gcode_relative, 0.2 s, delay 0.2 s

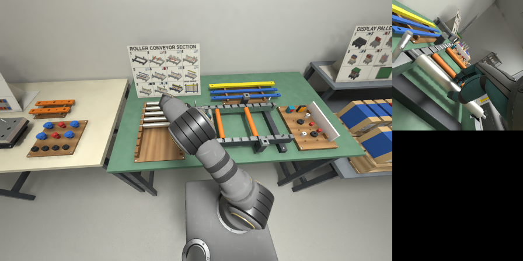R 460 82 896, -1 -31 -95, -1 -95 31, 20, tips 13 23 104, 20 56 105, 6 56 105. Base. Camera 11 154 1466, 57 -4 -82, -7 -100 0

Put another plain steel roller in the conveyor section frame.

G91 G1 X0.1 Y0.1 Z-13.1 A0.0 B-0.2 C0.2 S5.1
